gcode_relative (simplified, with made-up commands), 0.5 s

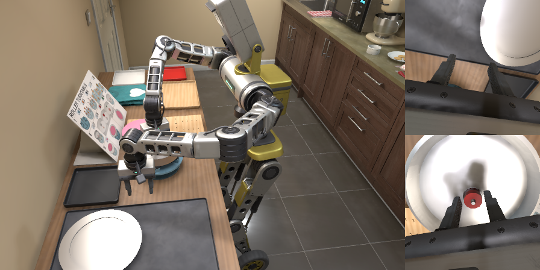R 428 12 106, 0 0 -100, 97 23 0, 41. L 522 302 164, 1 0 -100, 99 -15 1, 60. Base. Camera 506 1025 921, -21 -77 -60, -96 26 0

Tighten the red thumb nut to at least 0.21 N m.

T1 G91 G1 X0.4 Y-0.1 Z0.2 A0.0 B0.1 C58.6 S41.3
